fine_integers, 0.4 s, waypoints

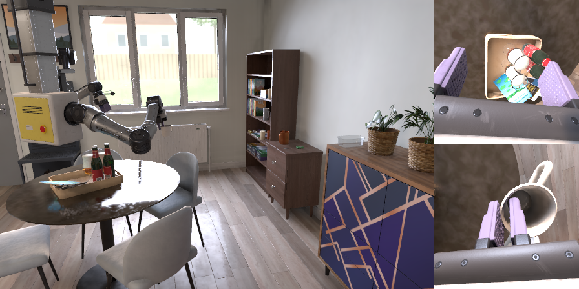R 373 -491 1128, 42 6 -90, 46 -87 16, 12. L 462 22 1194, 11 -33 -94, -51 -83 23, 94. Base. Camera -1131 -1507 1469, 89 38 -25, 39 -92 -1
37312,-49081,112800,29131,7796,6745,1170,46226,2212,119425,27317,-7275,2874,9400,0,0,0

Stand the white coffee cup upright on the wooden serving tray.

37233,-49130,112831,29113,7797,6743,0,46156,2157,119390,27312,-7274,2864,9400,-7330,10568,544
